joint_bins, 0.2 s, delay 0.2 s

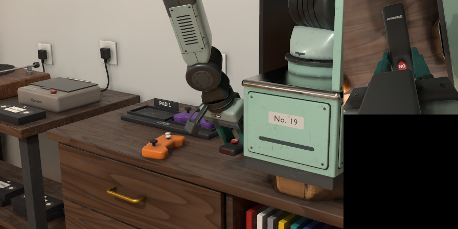R joints -70 57 -26 146 21 6 119, 180 23 66, 0 -53 -85, -100 1 0, 45. Camera -545 1039 487, 65 -71 -27, -74 -67 -4

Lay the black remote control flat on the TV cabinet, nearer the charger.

128 128 128 128 128 129 127 95
